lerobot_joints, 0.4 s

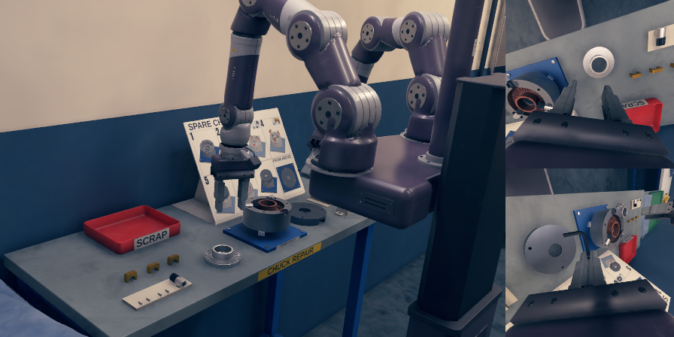R joints 21 26 58 76 53 55 -68, 389 -162 144, -2 71 -71, -1 71 71, 5. L joints -2 34 18 122 -2 6 -21, 359 180 134, 0 0 -100, 41 91 0, 48. Torso joints 859. Base. Camera -486 1050 616, 64 -71 -30, -73 -68 7
{"right_j1.pos": 21.5, "right_j2.pos": 26.3, "right_j3.pos": 57.9, "right_j4.pos": 76.3, "right_j5.pos": 52.8, "right_j6.pos": 54.7, "right_j7.pos": -67.8, "right_grip.pos": 5, "left_j1.pos": -1.7, "left_j2.pos": 34.0, "left_j3.pos": 18.3, "left_j4.pos": 121.9, "left_j5.pos": -2.0, "left_j6.pos": 5.8, "left_j7.pos": -20.7, "left_grip.pos": 51, "t1.pos": 859.4, "forward.pos": 0.0, "left.pos": 0.0, "turn_left.pos": 0.0}

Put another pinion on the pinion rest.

{"right_j1.pos": 21.5, "right_j2.pos": 26.3, "right_j3.pos": 57.9, "right_j4.pos": 76.3, "right_j5.pos": 52.8, "right_j6.pos": 54.8, "right_j7.pos": -67.8, "right_grip.pos": 0, "left_j1.pos": -11.5, "left_j2.pos": 35.8, "left_j3.pos": 16.9, "left_j4.pos": 118.4, "left_j5.pos": 0.2, "left_j6.pos": 8.8, "left_j7.pos": 3.2, "left_grip.pos": 51, "t1.pos": 859.4, "forward.pos": 0.0, "left.pos": 0.0, "turn_left.pos": 0.0}
